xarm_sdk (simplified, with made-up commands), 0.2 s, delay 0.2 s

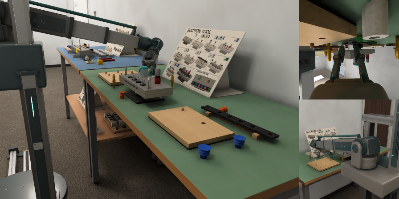R -124 -611 842, -66 51 -55, -61 -79 0, 26. Base. Camera -1190 -216 1109, 88 -35 -32, -37 -93 2
arm.set_servo_cartesian([-124.1, -611.1, 841.8, -179.9, 56.6, -37.6])
arm.set_gripper_position(231)
base.move(0.0, 0.0, 0.0)

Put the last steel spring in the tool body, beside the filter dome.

arm.set_servo_cartesian([-150.4, -594.6, 828.2, -179.3, 57.1, -37.1])
base.move(-0.2, -0.1, 0.0)
